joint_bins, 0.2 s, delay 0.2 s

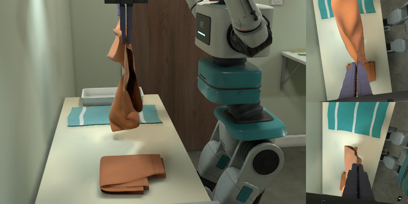R joints 148 25 -121 80 -33 93 135, 431 -117 1218, 0 17 -99, -100 0 0, 2. L joints 145 34 -123 91 -40 86 -45, 431 155 1158, 0 -18 -98, -100 0 0, 4. Torso joints 343. Base. Camera 512 1385 1344, -13 -94 -30, -99 13 0

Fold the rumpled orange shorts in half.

132 136 127 137 127 129 129 3 130 126 130 134 130 125 135 12 128 128 128 128
